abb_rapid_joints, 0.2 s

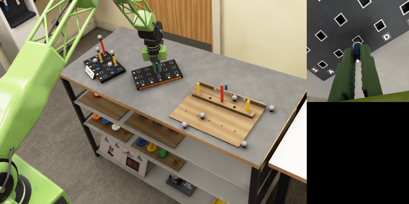R joints -11 64 86 -1 29 -18, 954 177 55, 1 -1 -100, 50 -86 1, 11. Torso joints 816. Base. Camera 32 -697 1034, 51 53 -68, 61 -78 -15
MoveAbsJ [-11.3,64.3,86.0,-0.8,29.5,-18.2], vmax, fine, tool0;
g_MoveTo 10.7;
Set_torso [815.6];
Set_base [0.0,0.0,0.0];

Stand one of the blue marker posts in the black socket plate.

MoveAbsJ [-11.3,64.8,85.9,-0.8,29.1,-18.2], vmax, fine, tool0;
g_MoveTo 0.0;
